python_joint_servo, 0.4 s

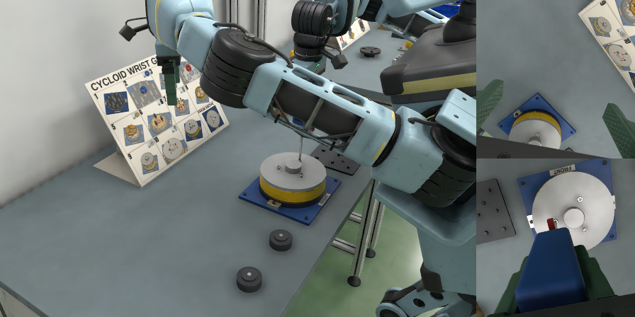R joints 128 18 -89 108 -74 91 90, 391 -19 233, 0 0 -100, 0 100 0, 42. L joints 133 19 -100 54 -72 99 71, 618 188 301, 0 0 -100, 60 -80 0, 110. Torso joints 450. Base. Camera 12 855 688, 46 -70 -54, -84 -54 0
right.servo_j([2.230, 0.315, -1.556, 1.883, -1.284, 1.583, 1.574])
right.gripper.move(0.042)
left.servo_j([2.319, 0.338, -1.751, 0.940, -1.251, 1.734, 1.238])
left.gripper.move(0.110)
torso.move(0.450)
base.move(0.000, 0.000, 0.000)

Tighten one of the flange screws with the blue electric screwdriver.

right.servo_j([2.236, 0.312, -1.549, 1.877, -1.277, 1.589, 1.574])
right.gripper.move(0.032)
left.servo_j([2.318, 0.339, -1.751, 0.941, -1.251, 1.733, 1.239])
